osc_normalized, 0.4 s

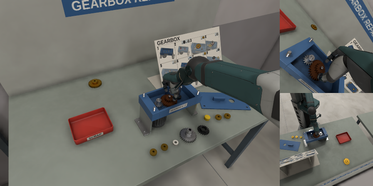R 512 -389 158, -6 -8 -100, 83 -56 0, 29, tips 15 16 124, 15 77 125, 6 43 74. Base. Camera 363 178 699, 33 -64 -69, -88 -48 3

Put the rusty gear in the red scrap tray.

[0.000, -0.002, -0.113, -0.001, 0.007, 0.001, 0.39, 0.000, 0.000, 0.000, 0.000, 0.000, 0.000, 0.000, 0.000, 0.000, 0.000, 0.000, 0.000]
